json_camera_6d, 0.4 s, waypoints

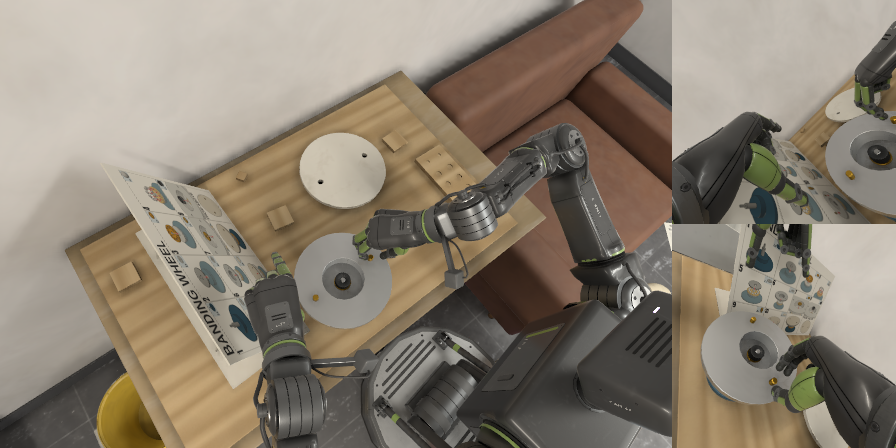R 78 58 800, -19 38 90, -98 -17 -13, 22, tips 15 28 124, 24 65 125, 6 66 125, -10 40 66, -21 39 60. L -90 111 675, -17 -2 98, 20 98 5, 71, tips 15 12 123, 15 -104 124, 6 -43 74, -10 -40 67, -21 -39 60. Base. Camera 904, 8 -40 -91
{"right": {"position": [0.078, 0.058, 0.800], "rotation": [-0.104, 0.908, -0.407, -0.977, -0.170, -0.130], "gripper": 0.022, "thumb": [0.015, 0.028, 0.124], "index": [0.024, 0.065, 0.125], "middle": [0.006, 0.066, 0.125], "ring": [-0.010, 0.040, 0.066], "little": [-0.021, 0.039, 0.060]}, "left": {"position": [-0.090, 0.111, 0.675], "rotation": [0.964, -0.207, 0.166, 0.201, 0.978, 0.055], "gripper": 0.071, "thumb": [0.015, 0.012, 0.123], "index": [0.015, -0.104, 0.124], "middle": [0.006, -0.043, 0.074], "ring": [-0.010, -0.040, 0.067], "little": [-0.021, -0.039, 0.060]}, "base": [0.000, 0.000, 0.000]}

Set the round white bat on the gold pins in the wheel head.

{"right": {"position": [0.085, 0.009, 0.817], "rotation": [-0.221, 0.857, -0.465, -0.952, -0.293, -0.087], "gripper": 0.075, "thumb": [0.015, -0.002, 0.125], "index": [0.024, 0.097, 0.126], "middle": [0.006, 0.093, 0.126], "ring": [-0.010, 0.040, 0.066], "little": [-0.021, 0.039, 0.059]}, "left": {"position": [-0.090, 0.111, 0.675], "rotation": [0.964, -0.207, 0.166, 0.201, 0.978, 0.055], "gripper": 0.071, "thumb": [0.016, 0.012, 0.123], "index": [0.015, -0.106, 0.124], "middle": [0.006, -0.043, 0.074], "ring": [-0.010, -0.040, 0.067], "little": [-0.021, -0.039, 0.060]}, "base": [0.000, 0.000, 0.000]}
